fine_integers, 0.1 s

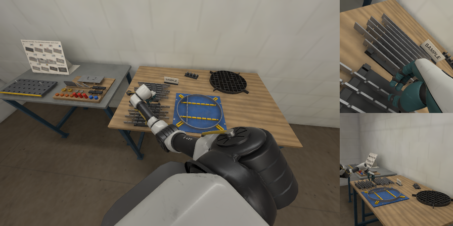R 618 -291 65, 0 0 -100, 77 -64 0, 12, tips 15 33 125, 24 60 125, 6 60 125, -10 40 66, -22 39 59. Base. Head -38 52. Camera 52 -49 698, 48 -38 -79, -62 -79 0
61781,-29134,6456,-28451,-13240,-14,1224,1466,3303,12483,2359,6028,12547,591,6026,12511,-979,4017,6576,-2167,3886,5927,0,0,0,-6640,9079

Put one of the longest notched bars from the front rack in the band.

62023,-28860,6048,-28549,-12985,-87,1213,1453,3308,12484,2358,6033,12546,589,6021,12508,-985,4037,6538,-2149,3888,5933,4,5,2,-6638,9079
